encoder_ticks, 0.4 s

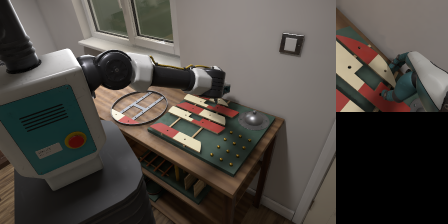R joints -22 65 65 40 -32 58, 258 -763 84, 0 0 -100, 53 -85 0, 58, tips 15 10 124, 24 83 125, 6 83 125, -10 40 66, -21 39 60. Torso joints 460. Base. Camera -562 -74 814, 72 -33 -60, -49 -87 -11
1796,2785,2783,2500,1683,2713,58,15,10,124,24,83,125,6,83,125,-10,40,66,-21,39,60,460,0,0,2048

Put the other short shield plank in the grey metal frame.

1791,2787,2782,2504,1688,2715,58,15,10,124,24,84,125,6,84,125,-10,40,66,-21,40,59,460,79,13,2007
